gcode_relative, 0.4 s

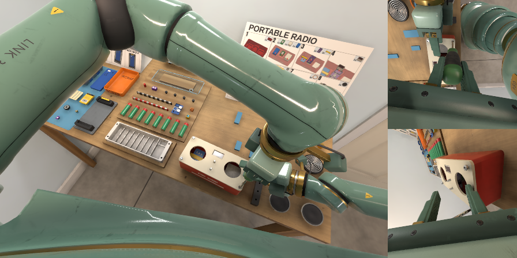R 319 -109 104, 27 87 -42, -13 -40 -91, 49. L 273 -101 238, 1 1 -100, -88 48 0, 29. Base. Camera 108 12 637, 52 9 -85, 17 -98 0

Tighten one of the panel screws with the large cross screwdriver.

T1 G91 G1 X0.0 Y0.0 Z0.0 A0.0 B0.0 C0.0 S50.5
T2 G91 G1 X-0.7 Y-0.9 Z-0.1 A0.2 B0.1 C-46.0 S19.4
